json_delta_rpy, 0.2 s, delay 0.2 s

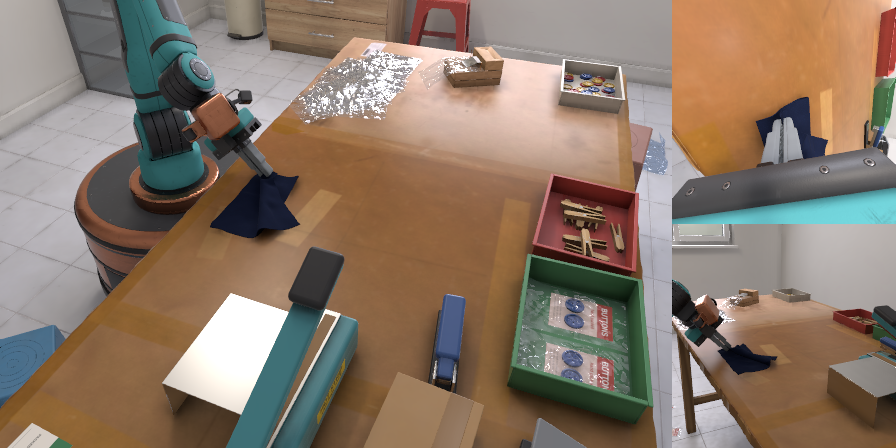R 569 153 21, 46 49 -74, 51 54 67, 2. Camera 1464 -61 633, -71 29 -64, 38 92 0

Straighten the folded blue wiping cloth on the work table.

{"arm": {"position": {"x": -0.4, "y": -0.3, "z": 4.2}, "rotation": {"roll": -0.1, "pitch": 0.1, "yaw": 0.0}, "grip": 0.17}}
